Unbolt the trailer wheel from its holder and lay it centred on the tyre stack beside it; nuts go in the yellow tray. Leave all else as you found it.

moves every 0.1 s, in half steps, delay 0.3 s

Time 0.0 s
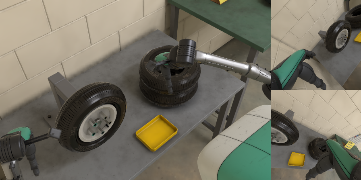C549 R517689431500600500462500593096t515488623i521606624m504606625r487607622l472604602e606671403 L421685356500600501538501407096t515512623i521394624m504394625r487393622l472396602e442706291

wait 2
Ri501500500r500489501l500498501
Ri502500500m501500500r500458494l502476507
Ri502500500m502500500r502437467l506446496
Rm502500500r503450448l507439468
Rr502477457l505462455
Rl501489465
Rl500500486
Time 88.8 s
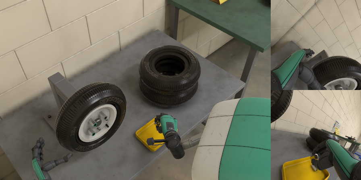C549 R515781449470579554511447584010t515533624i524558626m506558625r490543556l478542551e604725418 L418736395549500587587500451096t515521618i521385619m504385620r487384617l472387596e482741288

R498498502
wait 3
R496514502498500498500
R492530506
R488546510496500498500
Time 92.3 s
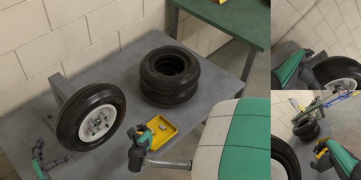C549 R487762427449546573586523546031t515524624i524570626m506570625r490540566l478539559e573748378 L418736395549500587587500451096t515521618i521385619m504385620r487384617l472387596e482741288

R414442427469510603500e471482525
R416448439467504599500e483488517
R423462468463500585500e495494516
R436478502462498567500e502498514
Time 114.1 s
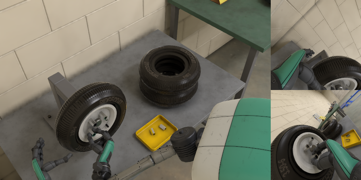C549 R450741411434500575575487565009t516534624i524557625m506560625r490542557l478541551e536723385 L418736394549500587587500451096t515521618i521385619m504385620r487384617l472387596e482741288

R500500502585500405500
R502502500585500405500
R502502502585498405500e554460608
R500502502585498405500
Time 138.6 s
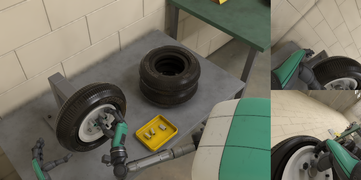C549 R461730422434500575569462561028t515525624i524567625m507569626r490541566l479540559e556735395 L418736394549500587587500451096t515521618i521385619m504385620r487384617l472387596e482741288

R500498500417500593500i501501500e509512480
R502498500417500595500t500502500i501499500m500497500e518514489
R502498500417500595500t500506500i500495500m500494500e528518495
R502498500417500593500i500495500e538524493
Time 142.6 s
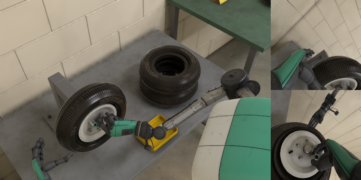C549 R461730422435499576425485435013t515531624i524559625m506559626r490541557l478541552e584701432 L418736395549500587587499451096t515521618i521385619m504385620r487384617l472387596e482741288

R500498498419500595500t500496500i500508500m500510499r500499506l501500503
R500498496417500599500l501499503e440580444
R500500498415500599500m500501500l501497504
R500498498417500599500r500500502l501498503e429570422
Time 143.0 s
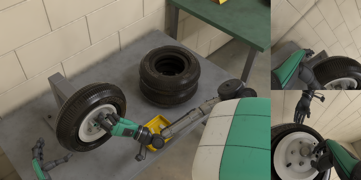C549 R462730422435501576441436450026t515525624i524566625m506567625r490541558l478541553e582710429 L419736395549500587587500451096t515521618i521385619m504385620r487384617l472387596e482741288

R500498498417502597500m500498500r500500502l501499503
R500498496415502597500r500500502e433550412
R502500498415502597500r500500502
R500498498415502597500l500500501e445528420
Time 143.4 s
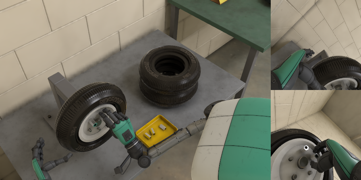C549 R461730422434500575501400501030t515525624i524569625m506570625r490540563l479538557e570725416 L418736395549500587587500451096t515521618i521385619m504385620r487384617l472387596e482741288

R500500500415502595500
R500500498415502597500l500501501e466516433
R502500500415502597500
R502498498415500595500e488516448
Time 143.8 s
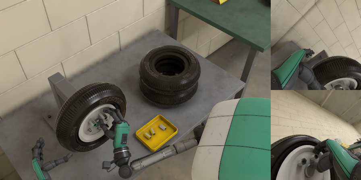C549 R461730422434500575559438552029t515525624i524569625m506569625r490540566l479538559e558734400 L418736395549500587587500451096t515521618i521385619m504385620r487384617l472387596e482741288

R502500500415500593500
R500498500415500593500e507516470
R500498500417500595500t500499500i500499500e515516483
R500498500417500595500t500503500i500495500m500495500e526516497
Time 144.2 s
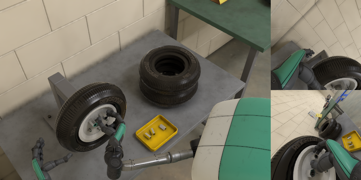C549 R461730422434500575573523564029t515525624i524569625m506569625r490540566l479539560e553737387 L418736395549500587587500451096t515521618i521385619m504385620r487384617l472387596e482741288

R502500500417500593500e536522489
R502498500419500591500i500495500m500495500
R502498500423500589500t500503500i500495500m500495500e547530462
R500498500438500572500i500495500m500495500e538526453
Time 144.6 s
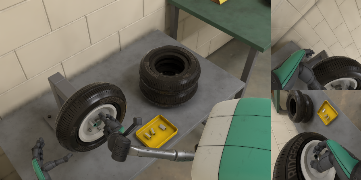C549 R461730422435500576532590528025t515526624i524566625m506567625r490540566l479539560e556741383 L418736395549500587587500451096t515521618i521385619m504385620r487384617l472387596e482741288

R500498502467500539500t500503500i500494500m500495500
R500500500t500503500i500494500m500495500
Rt500503501i499500500m501500500
Rt500499500i499499499m500499499
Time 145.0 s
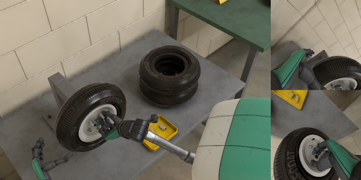C549 R462730422435500576478596481016t515529624i524560626m506560625r490540566l479539560e564746375 L419736395549500587587500451096t515521618i521385619m504385620r487384617l472387596e482741288

R500498500515498483500t500505498i499495498m500497498l500500499e493494520
R500500498544498449500t501510497i499491498m500494498r500500497l500500497e475480545
R502500500571500420500t501513496i498490497m500493497
R502498500581500407500r500500497l501501497e452464554
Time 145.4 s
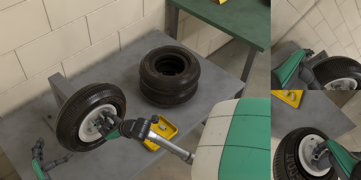C549 R462730422435500576477595480014t515530624i524559626m506559625r490540566l479539560e565747374 L418736395549500587587500451096t515521618i521385619m504385620r487384617l472387596e482741288

R502498500583500405500i498490497r500500497l501501498
R500498498583500405500i498491497l501501498e459462543
R500498498583502405500r500500497l500500498
R500498498583500405500l500500498e475466537
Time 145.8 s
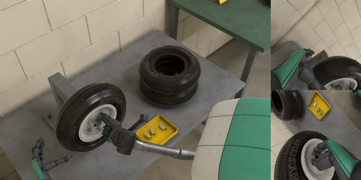C549 R462730422434500575531591527010t516532624i524558626m506557625r490540562l479540556e559742383 L418736395549500587587499451096t515521618i521385619m504385620r487384617l472387596e482741288

R500498498583500405500r500501497l500500498
R500500500583500405500
R500500498583500407500r500501498l500501498e515494528
R500500498583500407500
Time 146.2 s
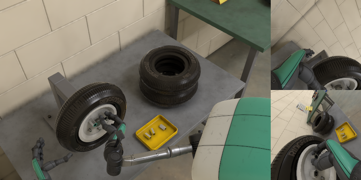C549 R462730422434500575573526563010t516532624i524557626m506557625r490540559l479540554e552735391 L418736395549500587587499451096t515521618i521385619m504385620r487384617l472387596e482741288

R500500498581500407500e541498545
R500500498581498405500r500501499
R500500498583498405500
R500502498583498405500
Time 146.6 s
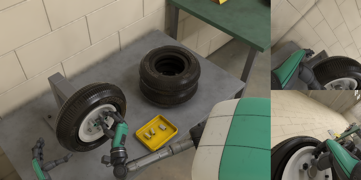C549 R462729422435500576562442553010t516532624i524557626m506557625r490541557l478541552e554732398 L418736395549500587587499451096t515521618i521385619m504385620r487384617l472387596e482741288

R500502498583500407500i498490497r499501499e563448580
R500502500583500407500
R500502500581498405500e564426574
R500502500581500403500
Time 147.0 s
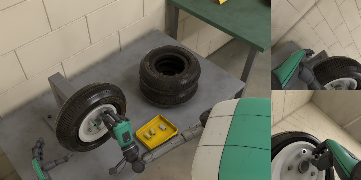C549 R462729422435500576505400505010t516532624i524557626m506558625r490542556l478541551e565728411 L418736395549500587587500451096t515521618i521385619m504385620r487384617l472387596e482741288

R502502500581500405500t501512497i497490496m500493498e556418554
R502502500579498407500
R502502500566498422500t500507498i498494498m500496498
R502502500538498453500t500501499i500499500m500499499
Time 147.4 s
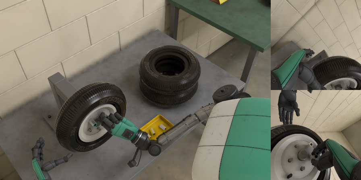C549 R461729421436500576444432453010t516533624i525557626m506558625r490543556l478541551e578715426 L418736394549500587587500451096t515521618i521385619m504385620r487384617l472387596e482741288

R500500500513498480500t500499499i500501500m500501499
R500500500502500492500t500498500i500501500m500502500
R500500500488500510500t500498500i500502500m500502500
R500500500459500545500t500497501i500502500m500503500e492538486
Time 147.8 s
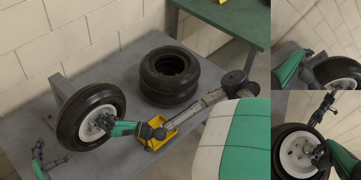C549 R462730421435499576425484435011t515532624i525558627m506558625r490543556l478541551e584702432 L418736394549500587587499451096t515521618i521385619m504385620r487384617l472387596e482741288

R500500500434500576500t500493501i500509499m500508500r500499502l500499502
R500498500421500591500i499512498m500510499r500499504l501497503e461578459
R500498498417500597500t500497500i499508499m500506500r501497505l501498505
R500496498415500599500i499503500r500499506l500499503e436578434
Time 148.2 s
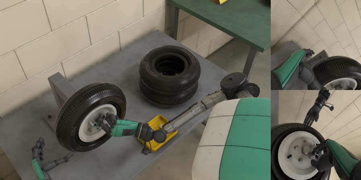C549 R462730422435500576430461440017t515529624i525561627m506562625r490543556l478541551e584704431 L419736395549500587587500451096t515521618i521385619m504385620r487384617l472387596e482741288

R500498496415502599500l500500502
R500496498417502599500i500499500r500501503l500500502e429566418
R502500498415502597500r500500502
R502498500415502597500r500500502l501500502e437544416
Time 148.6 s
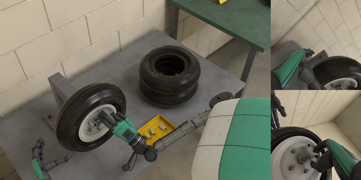C549 R462730422434501575478404481030t515525624i524570625m506569625r490540562l478539556e575720422 L418736395549500587587500451096t515521618i521385619m504385620r487384617l472387596e482741288

R502498500415502597500l501500502
R500498498415504597500r500500501e449524422
R500500498413502597500
R500500498413502597500e472516439
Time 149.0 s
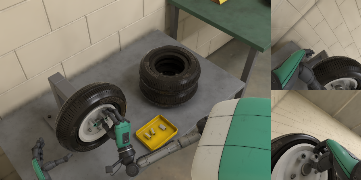C549 R462729422434500575542417537029t515525624i524569625m506569625r490540565l479539558e562732406 L418736395549500587587500451096t515521618i521385619m504385620r487384617l472387596e482741288

R502500500415502595500
R502498500415502593500e494516452
R502500500415502593500e505518460
R502500500417502595500e513516476
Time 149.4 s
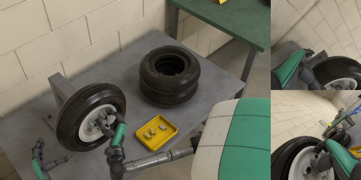C549 R461730421434500575575492566029t515525624i524569625m506569625r490540566l479539559e554736391 L418736395549500587587500451096t515521618i521385619m504385620r487384617l472387596e482741288

R502500500417500595500t500503500i500496500m500497500e523518483
R502498502417500595500t500504500i500495500m500496500e534520493
R502498500419500593500t500504500i500495500m500496500e542526485
R500498500421500589500t500504500i500495500m500496500
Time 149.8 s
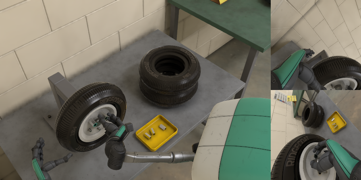C549 R462730421435500576552573545029t515525624i524569625m506569625r490540566l479539559e554740383 L418736395549500587587500451096t515521618i521385619m504385620r487384617l472387596e482741288

R500498500429498580500t500504500i500495500m500496500
R502498500456500551500i500495500m500495500
R502500500483500521500t500504500i500495500m500495500
Rt500504500i500495500m500495500
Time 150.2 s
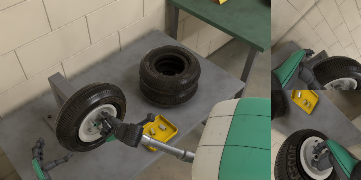C549 R462730422435501576492599493018t515530624i524563625m506564625r490540566l479539559e561745379 L418736395549500587587500451096t515521618i521385619m504385620r487384617l472387596e482741288

Rt500499500i500494500m500501500
R498498500508500494500t500504499i499498499m500498499
R498498500533498463500t501510497i499497498m500496498r500500498l500501498e483486535
R500500498562498430500t501511497m500495498r500500497l501500497
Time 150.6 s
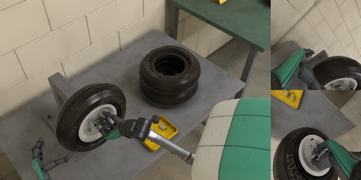C549 R462730422435501576477595479012t515532625i524557626m506560626r490540566l479539559e565747374 L418736395549500587587500451096t515521618i521385619m504385620r487384617l472387596e482741288

R500500498579500409500t500511497i499495498m500495498l501500497e454464560
R500500498585500405500t500512497i498494498m500494498r500500497l501500498
R500500500585500403500t499513496i498493498r500500497l500500498e457462545
R500502500583502403500l500500498
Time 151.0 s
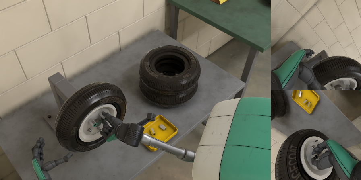C549 R462729422434500575508599507010t516533624i524557625m506559625r490540564l479539557e562744379 L419736395549500587587500451096t515521618i521385619m504385620r487384617l472387596e482741288

R500502500583502405500m499494497r500500497l500500498e471466539
R500502500583500405500l500501498
R502502500585500403500
R502502500585502403500r500501498l500501498e509492526
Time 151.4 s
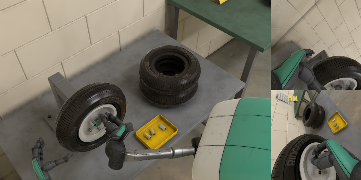C549 R462729421434500576563555555010t516534624i524557626m507559625r490540561l479539554e554737388 L418736395549500587587500451096t515521618i521385619m504385620r487384617l472387596e482741288

R502502500585502405500
R502502500583500405500
R502500502583500405500t498513496m500495498r500501498l500501499e548490552
R502500500585500405500
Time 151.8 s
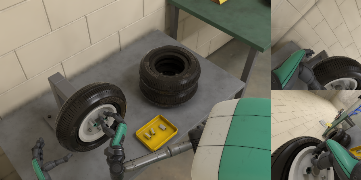C549 R462729421434500575572470563009t516534624i524557626m506559625r490541558l479540552e552733395 L418736395549500587587499451096t515521618i521385619m504385620r487384617l472387596e482741288

R502502500585500405500
R502502502585500405500i499494498r499502499e561452584
R502500502585500405500
R502500502585500405500e565428580
